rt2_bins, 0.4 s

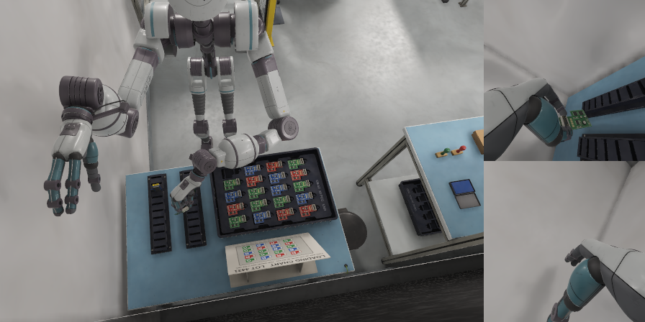R 930 -234 903, 81 0 -59, 59 -1 81, 119, tips 21 -14 152, 30 130 154, 6 130 154. L 778 -117 207, 44 -1 -90, -54 79 -27, 13, tips 21 -34 153, 23 -79 155, 9 -55 79. Base. Camera 1155 101 1582, -40 3 -92, 5 100 2

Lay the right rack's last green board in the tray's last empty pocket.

0 128 128 128 128 128 128 0 128 128 128 128 128 128 128 128 128 88 170 119 95 162 163 255 128 128 128 128 128 128 128 128 128 128 128 128
